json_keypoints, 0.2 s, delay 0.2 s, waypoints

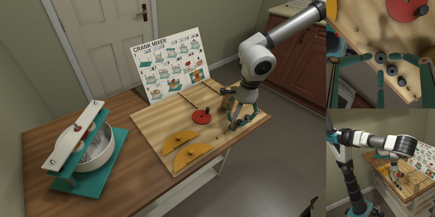R 185 -420 47, 0 0 -100, -17 -98 0, 44, tips 0 -29 200, 24 15 200, -24 14 199. Base. Camera 216 132 616, 35 -62 -70, -89 -45 -5
{"arm": {"points": [184.8, -420.1, 167.3, 190.7, -388.7, 47.2, 179.6, -451.7, 47.3], "thumb": [0.0, -28.8, 199.7], "index": [24.3, 14.6, 199.5], "middle": [-24.4, 13.9, 199.4]}, "base": [0.0, 0.0, 0.000]}

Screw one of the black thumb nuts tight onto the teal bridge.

{"arm": {"points": [186.8, -419.0, 165.9, 192.8, -387.8, 45.8, 181.6, -450.6, 45.9], "index": [24.3, 14.7, 199.6], "middle": [-24.3, 13.7, 199.5]}, "base": [0.1, -0.2, 0.001]}
